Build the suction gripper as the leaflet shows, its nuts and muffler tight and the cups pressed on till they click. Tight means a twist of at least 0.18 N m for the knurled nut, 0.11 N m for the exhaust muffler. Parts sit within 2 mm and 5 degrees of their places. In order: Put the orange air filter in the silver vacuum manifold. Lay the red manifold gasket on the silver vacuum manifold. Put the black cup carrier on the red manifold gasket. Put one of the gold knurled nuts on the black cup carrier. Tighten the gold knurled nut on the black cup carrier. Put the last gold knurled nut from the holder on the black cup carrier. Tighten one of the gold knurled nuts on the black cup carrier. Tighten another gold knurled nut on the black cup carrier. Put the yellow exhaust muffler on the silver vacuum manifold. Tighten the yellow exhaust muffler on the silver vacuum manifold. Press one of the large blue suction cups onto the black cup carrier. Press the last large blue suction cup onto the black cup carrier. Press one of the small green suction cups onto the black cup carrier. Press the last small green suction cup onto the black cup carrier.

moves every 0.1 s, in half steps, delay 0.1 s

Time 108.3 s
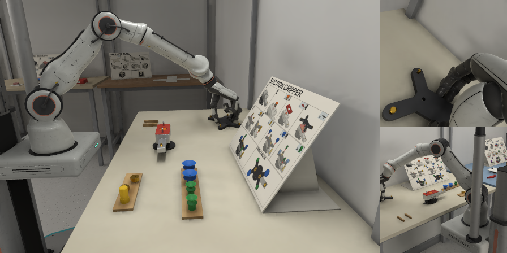C519 R536596562499600500597501523047t522531676i534600678m509600678r486557591l470556582e419488510

R497476499r500500496
R494466495500506500500r500501496l500501497
R485458486500518500500r500501496l500501497
R476458475500530500500
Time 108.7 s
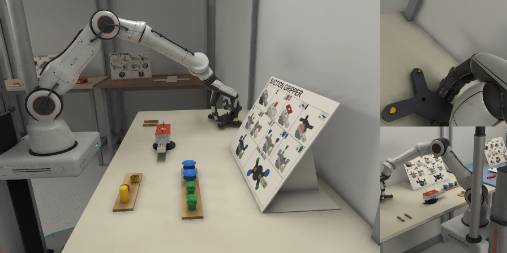C519 R536592562499600500598501521047t521531676i534599678m509600677r486557586l470557577e418487510

R468472468500540500500t502519496m499491498r499501496l500501497
R463480460498550501500
R457480452498560501500
R452476448497568499500r500502498l500501498
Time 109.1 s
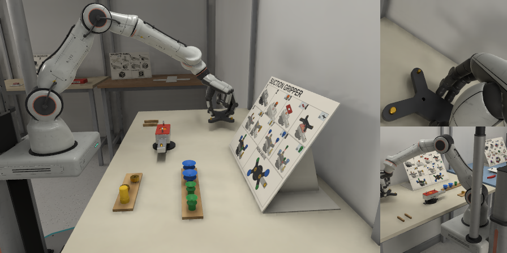C519 R530586555499600501600501492047t522531676i534599678m509599678r486559581l469558574e411481509

R449476443496572501500
R447476444497574502500
R447476444497574502500
R446476443498576504500
